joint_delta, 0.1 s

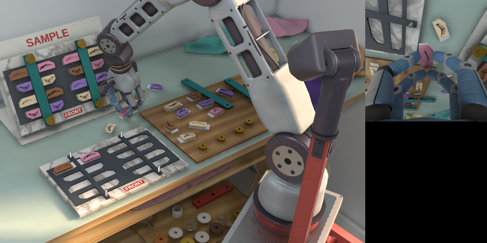R joints 9 33 104 -16 45 15, 829 -134 81, -4 -19 -98, 98 -20 0, 19, tips 18 -16 146, 18 19 146, -18 8 143, -18 -8 143. Torso joints 383. Base. Camera 94 1056 1051, 34 -73 -59, -89 -46 5

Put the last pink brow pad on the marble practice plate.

R437487538523500632486t500508498i500489496m500500500r500500500 B500500500
